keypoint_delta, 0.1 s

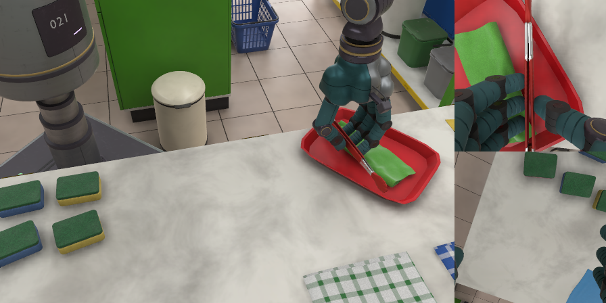R -494 520 302, 0 100 0, 79 0 62, 202, tips 0 -119 232, 37 116 235, 0 116 235, -37 116 235. L 290 733 738, 8 99 -6, -95 6 -30, 7, tips 0 19 230, 37 -17 234, 0 -17 234, -37 -17 233. Camera 797, 0 72 69, 100 0 0

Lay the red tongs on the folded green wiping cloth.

R500500500t500500500i500500500m500500500r500500500 L510496507513500500498500499t500486494i500509497m500509497r500508498
